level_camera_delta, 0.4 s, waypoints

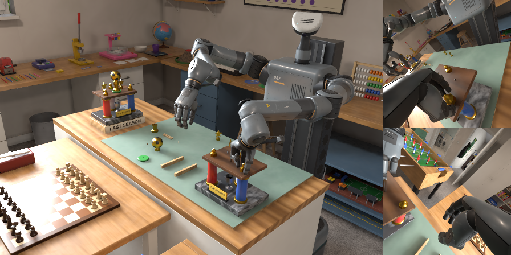R -5 547 1279, 0 100 0, -54 0 -84, 30, tips 17 24 124, 26 70 124, 6 70 124, -13 40 67. L 193 622 1076, -1 100 3, 20 3 -98, 30, tips 17 -24 123, 26 -70 124, 6 -70 125, -13 -41 66. Base. Camera 799, 1 40 91, 100 -2 0

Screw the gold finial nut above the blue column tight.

R500500500500500500499t500500500i500500500m500500500r500500500 L500500500500474500499t500500500i500500500m500500500r500500500 B500500500
